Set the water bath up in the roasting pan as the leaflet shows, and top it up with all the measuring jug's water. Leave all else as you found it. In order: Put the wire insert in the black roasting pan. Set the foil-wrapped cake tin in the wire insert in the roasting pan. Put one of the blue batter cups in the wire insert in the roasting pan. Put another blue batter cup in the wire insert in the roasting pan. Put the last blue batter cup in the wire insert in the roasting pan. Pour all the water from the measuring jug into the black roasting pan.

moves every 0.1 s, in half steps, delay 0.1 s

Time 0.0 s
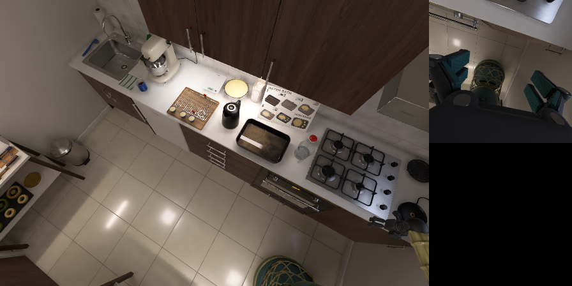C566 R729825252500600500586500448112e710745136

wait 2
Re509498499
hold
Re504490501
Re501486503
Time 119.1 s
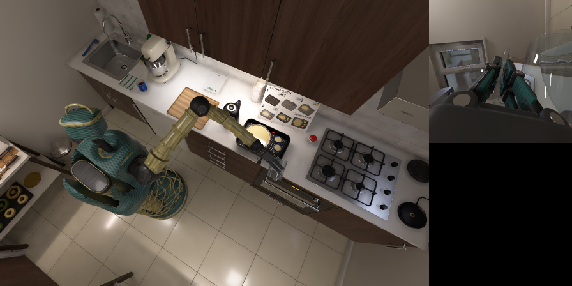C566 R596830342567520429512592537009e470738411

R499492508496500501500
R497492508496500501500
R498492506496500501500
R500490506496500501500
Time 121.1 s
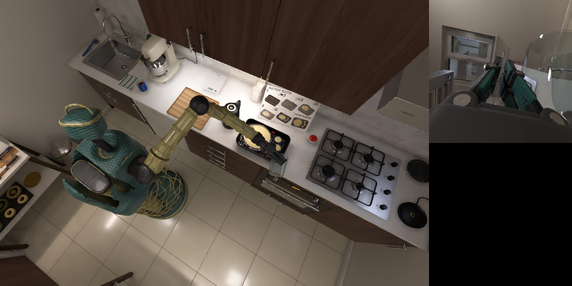C566 R600822354566504425502600508009e469744417

R505488523486500504500
R504488520486500504500
R504490518486500504500
R503490516488500504500
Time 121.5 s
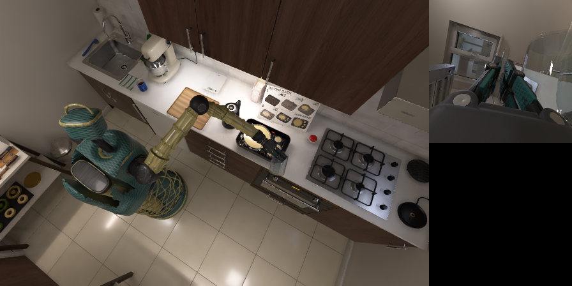C566 R601819359566499425499600497009e468747419

R502492513490500503500
R502492511491500501500
R502494511493500502500
R501496509493500502500
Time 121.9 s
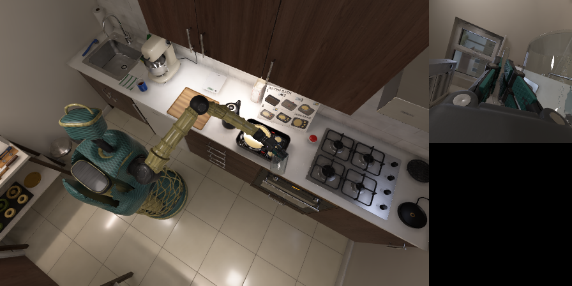C566 R602818361566495425497599490009e468749420

R500496506
R499496504496500501500
R499496504
R499498504
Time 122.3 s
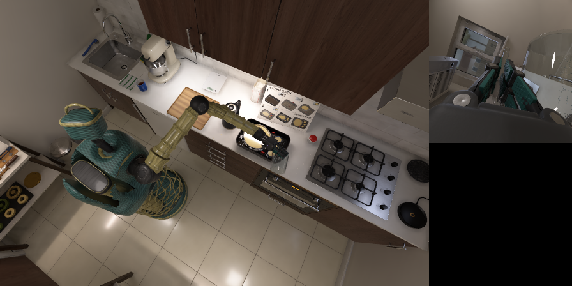C566 R602818363566493425495599486009e468750421

hold
hold
hold
R499498497
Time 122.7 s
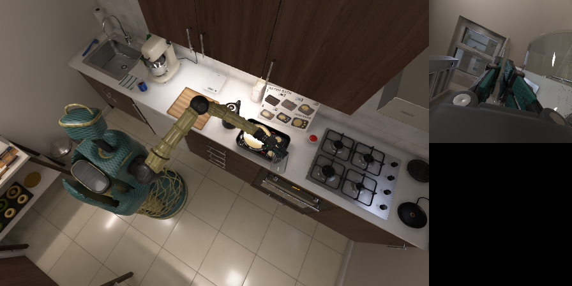C566 R603818363566493425495599486009e468750421

R497500495503500499500
R494506487510500497500e503488491
R491510478516500495500e503478484
R486514466523500493500
